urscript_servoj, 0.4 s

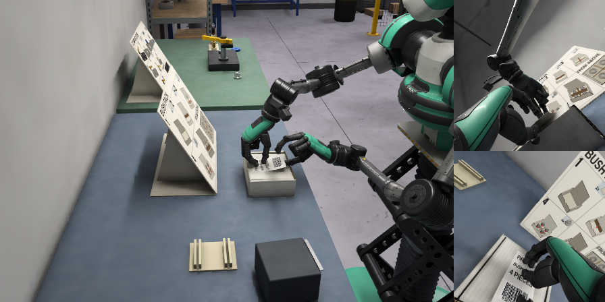R joints 62 20 -61 92 36 -91 57, 531 -19 72, -18 0 -98, 98 -2 -18, 8, tips 15 35 125, 23 58 125, 6 58 125, -10 40 67, -21 39 59. L joints 37 23 -86 106 -69 -84 90, 463 -21 87, 91 6 -41, -41 8 -91, 29, tips 13 -22 124, 23 -66 125, 6 -66 125, -10 -40 66, -22 -39 60. Torso joints 287. Base. Camera 712 1135 717, -6 -88 -47, -100 8 -1
servoj([1.0756, 0.3505, -1.0691, 1.5972, 0.6256, -1.5833, 0.9982]) # right
rq_move(234) # right
set_thumb([0.015, 0.035, 0.125]) # right
set_index([0.023, 0.058, 0.125]) # right
set_middle([0.006, 0.058, 0.125]) # right
set_ring([-0.010, 0.040, 0.067]) # right
set_little([-0.021, 0.039, 0.059]) # right
servoj([0.6506, 0.4096, -1.5065, 1.8476, -1.2078, -1.4704, 1.5756]) # left
rq_move(177) # left
set_thumb([0.013, -0.022, 0.124]) # left
set_index([0.023, -0.066, 0.125]) # left
set_middle([0.006, -0.066, 0.125]) # left
set_ring([-0.010, -0.040, 0.066]) # left
set_little([-0.022, -0.039, 0.060]) # left
set_torso([0.287])
set_base([0.000, 0.000, 0.0000])

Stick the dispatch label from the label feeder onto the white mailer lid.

servoj([1.0720, 0.3511, -1.0715, 1.5943, 0.6246, -1.5808, 0.9986]) # right
rq_move(227) # right
set_index([0.024, 0.062, 0.127]) # right
set_middle([0.007, 0.060, 0.126]) # right
servoj([0.6524, 0.4139, -1.5025, 1.8618, -1.2031, -1.4689, 1.5649]) # left
rq_move(190) # left
set_thumb([0.015, -0.026, 0.124]) # left
set_middle([0.006, -0.066, 0.126]) # left
set_little([-0.021, -0.039, 0.060]) # left
set_base([0.000, 0.000, 0.0003])
